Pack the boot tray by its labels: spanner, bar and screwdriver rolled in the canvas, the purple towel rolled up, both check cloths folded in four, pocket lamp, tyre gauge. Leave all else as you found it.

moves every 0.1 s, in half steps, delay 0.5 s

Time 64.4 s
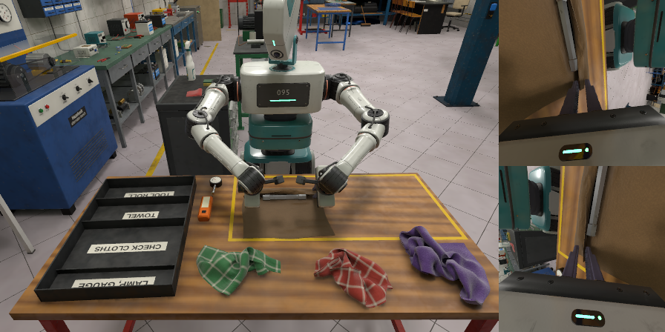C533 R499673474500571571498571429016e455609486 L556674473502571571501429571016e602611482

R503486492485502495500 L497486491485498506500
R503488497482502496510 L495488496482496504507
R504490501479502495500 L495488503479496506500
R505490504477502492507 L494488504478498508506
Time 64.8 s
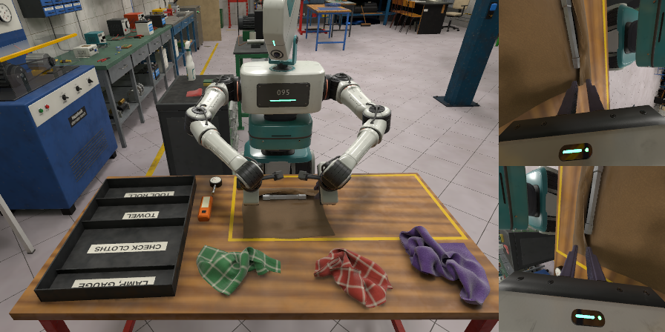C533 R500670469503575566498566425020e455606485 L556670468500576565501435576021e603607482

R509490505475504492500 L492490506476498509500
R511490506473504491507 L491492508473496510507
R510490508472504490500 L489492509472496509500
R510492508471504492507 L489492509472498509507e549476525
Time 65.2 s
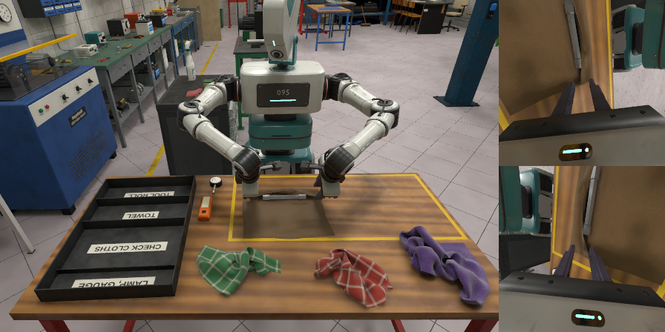C533 R500667468506583555498555417036e449602487 L555667466496583555502445583036e609603483

R513492506471502492500e459480527 L489490507472498509500
R513490506472502490507 L491490508473496510507
R511490506473504491500 L491492508473496510500
R509494505477502492506 L492494506476498509507
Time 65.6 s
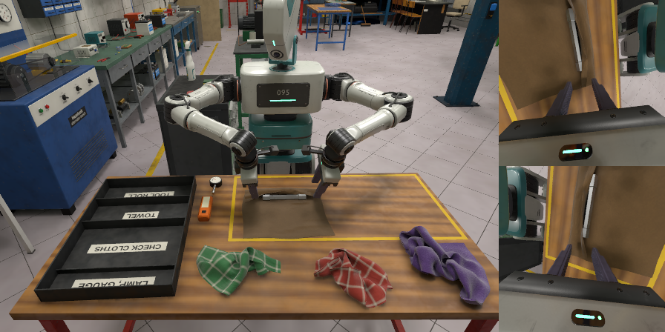C533 R502665469513592537499538407050e438597492 L554665468489592538503462593049e621599487

R508494503479502493500 L493494502478498508500
R506496502483502494500 L496496501484498505500
R504498501491500497500 L497498501491500503500
L497500501
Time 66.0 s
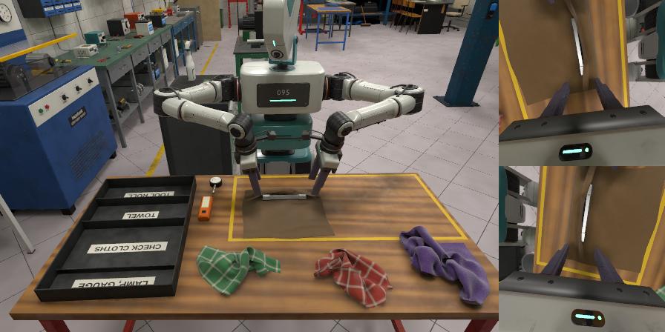C533 R505663471519597515499516401064e428593498 L551663469481597517503484599063e630594492

hold
hold
hold
hold
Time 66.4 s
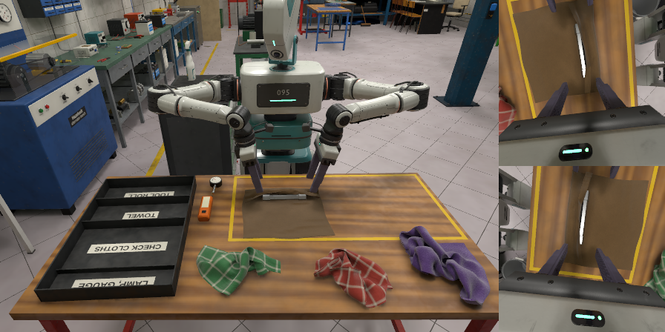C533 R506662471524597501497502400070e422592502 L550662470477597502502498600070e636593496

R501504503499500497495 L495504503501500503495
R505506504499502496490 L487508506501498504490
R510508508500502494500 L480510508500498506500
R514510509500500494485 L475512511499500508485
R515514507498500493500 L475516513500500506500
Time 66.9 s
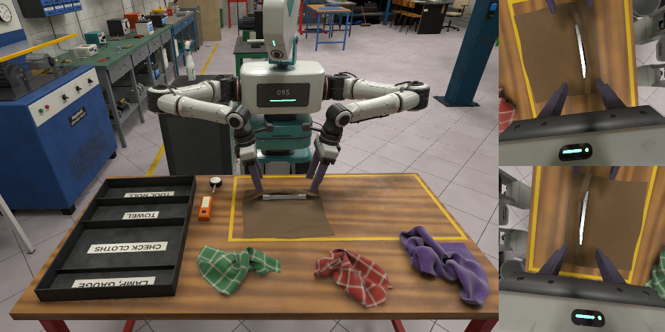C533 R506662471524597500498501400070e422592503 L550662470476597501502499600070e637593496

R513516506498500493496 L475516513500500506495
R510516508500500494500 L478516508500500506500
R509514505 L485516506500500506500
R506516502499500496500 L491518501
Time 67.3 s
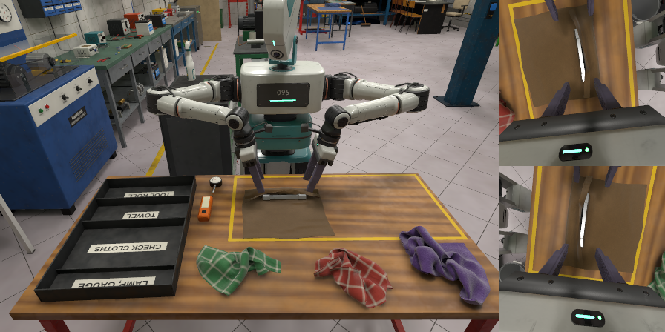C533 R508663472527596500497501400069e421594503 L547663471473596501501499600060e637594496

R502520501 L494520500
R500522500501500498500 L494522500501500503500
R502520501501500498503 L496520501499500502503
R502518501 L498516499499500502500
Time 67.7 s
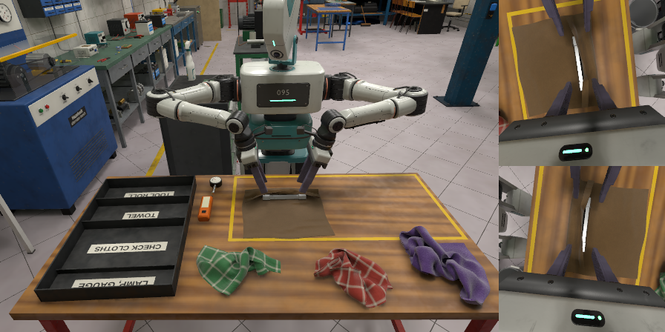C533 R511666474532595499497500400051e420596504 L542667474468595501501499600050e636597495

R500512500 L497512501
R500506500 L500508500
R500502500500500500503 L500502500500500500495
R500500500500500500494
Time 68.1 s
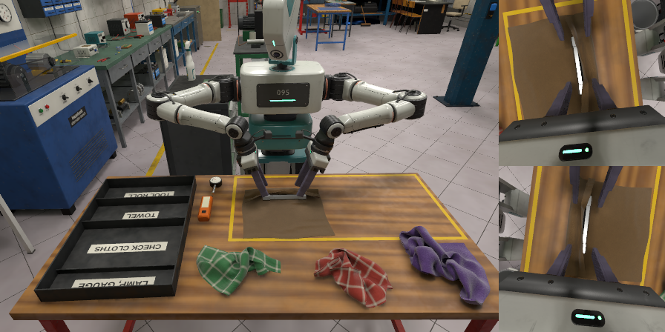C533 R511671474534594499497500400051e419599504 L540672474466594501501499600050e635600495

hold
hold
hold
hold
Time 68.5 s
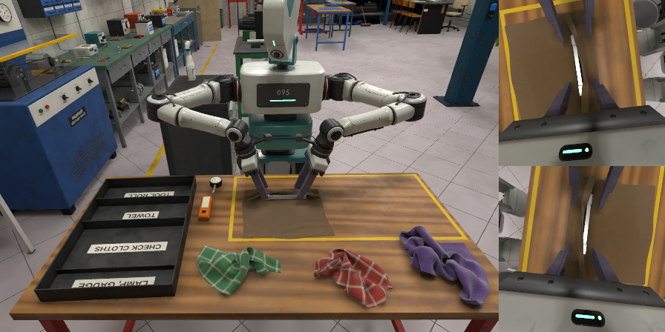C533 R511673474534594499497500400054e419600504 L540674474466594501502499600053e635601495

R500500500500500500488 L500500500500500500488
hold
hold
hold
R500500500500500500489 L500500500500500500488
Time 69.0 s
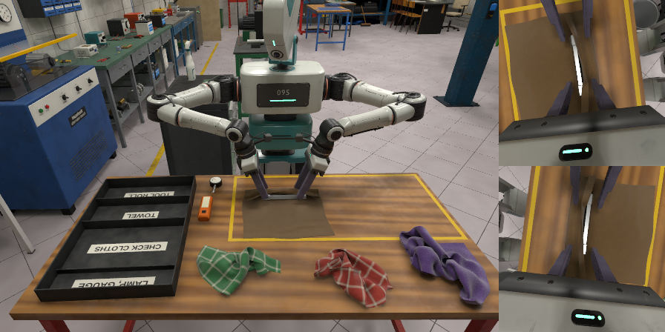C533 R511673474534594499497500400048e419600504 L540674474466594501502499600048e635601495

hold
hold
hold
R500500500500500500488 L500500500500500500488
hold
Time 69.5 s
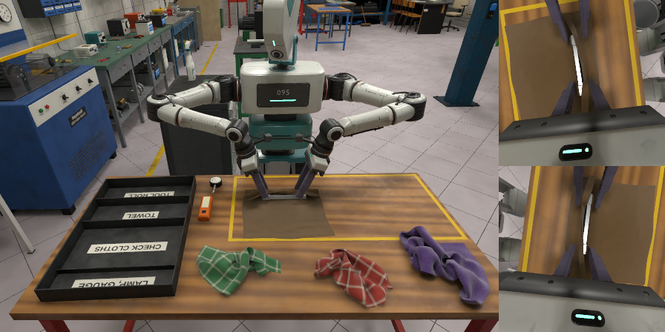C533 R511673474534594499497500400026e419600504 L540674474466594501502499600027e635601495

hold
hold
hold
hold
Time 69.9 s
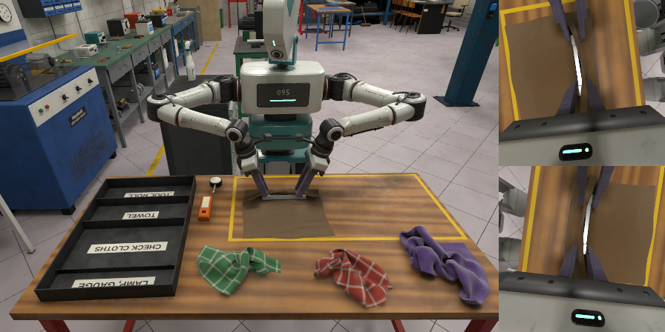C533 R511673474534594499497500400015e419600504 L540674474466594501502499600015e635601495

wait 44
R500500500500500500487 L500500500500500500494
L500500500500500500494
L500500500500500500494
hold
L500500500500500500494
hold
hold
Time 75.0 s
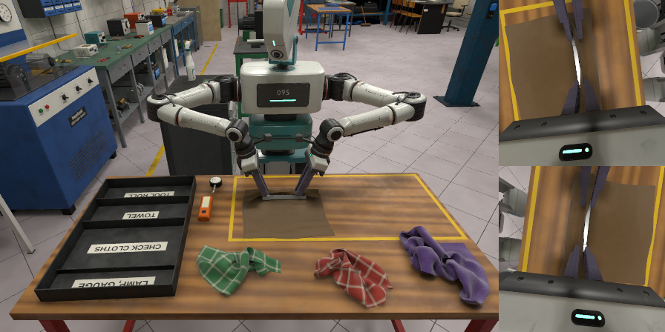C533 R511673474534594499497500400009e419600504 L540674474466594501502499600012e635601495

hold
hold
hold
hold
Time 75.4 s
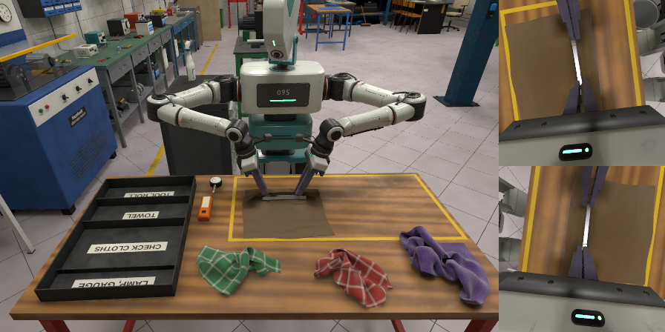C533 R511673474534594499497500400002e419600504 L540674474466594501502499600008e635601495

hold
hold
hold
hold
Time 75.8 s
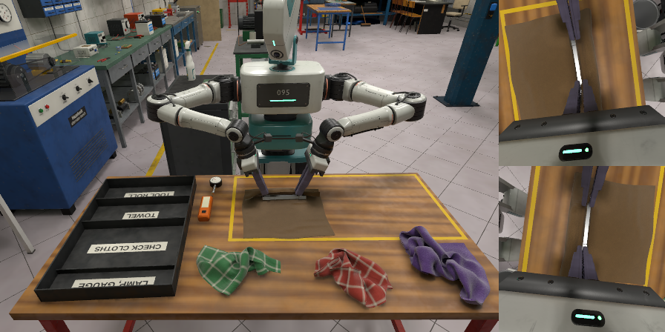C533 R511673474534594499497500400002e419600504 L540674474466594501502499600008e635601495

hold
R501500496504500499500 L501498496504500499500
R501498492509500499500 L501498490509500499500
R500498487513500500500 L500496487513500500500
R501498485515500501500e518496485 L501494485515500501500
R501496485515500501500 L501494484515500501500
R499496485515500501500 L501496484513500500500
R499498483513500498500 L501498484513500500500
R500496481513498498500 L499498483513502500500
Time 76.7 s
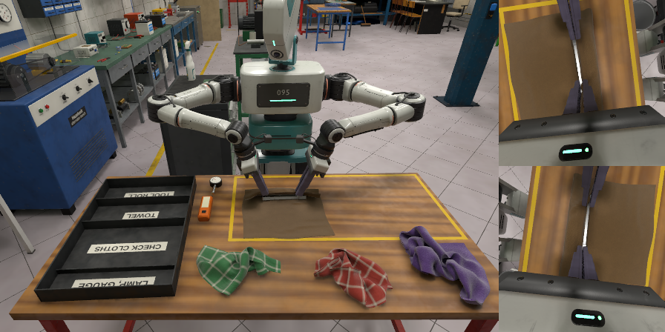C533 R511673473535594504497505400002e420601503 L540673473466594506502495600008e634601494

R499498483515498501500 L501500484513500498500
R499502485515500501500 L501500484515500499500
R499504485515502501500 L501502484515500501500
R499502483515500501500 L499504483515500501500
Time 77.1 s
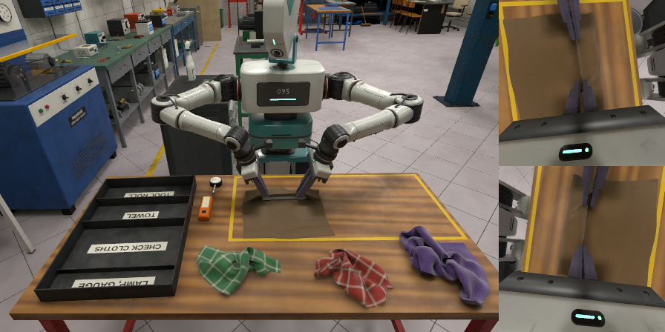C533 R511672470534593514497516401002e424601500 L540672469466593516502484599008e632602492

R499504483515500501500 L499504483515500499500
R499506483515500501500 L499504483515500499500
R499504483513500500500 L499504483513500498500
R499504485513500500500 L501506485513500500500
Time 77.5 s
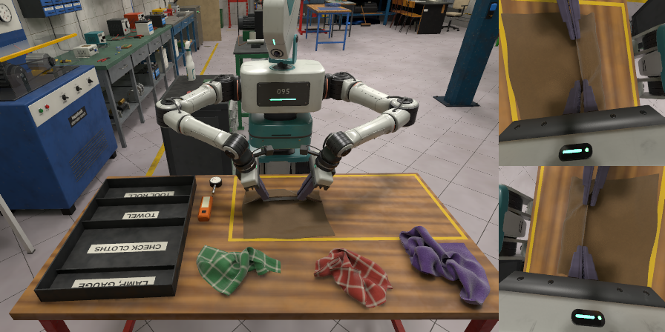C533 R511672466535591524498526403002e429602496 L540672466466591525502474597008e627604490

R498504487513500500500 L500506487513500500500
R500504487513500500500 L499504489511500499500
R501502492513500500500 L499500491511500499500
R502502494511500499500 L500500494509500499500
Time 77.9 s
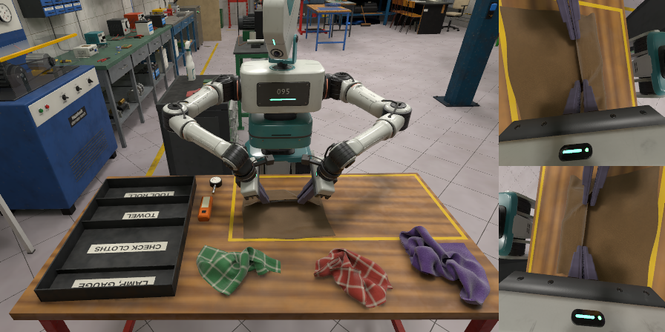C533 R511673462535587535498538408002e435605493 L540673462467587537502462592008e621606487

L501502498504500499500
R500500500
L500500500
hold
